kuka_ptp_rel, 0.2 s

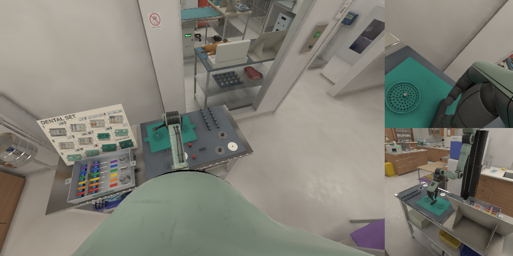R joints -5 13 103 5 -79 -7, 646 84 940, -1 1 -100, 98 21 -1, 9, tips 19 36 148, 21 76 150, 8 52 89, -14 48 80. Torso joints 730. Base. Camera 103 -9 1699, 57 -6 -82, -11 -99 0

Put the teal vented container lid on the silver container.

PTP_REL {A1 0.86, A2 0.38, A3 -1.92, A4 0.64, A5 1.24, A6 -1.14}
GRIP(8.9)
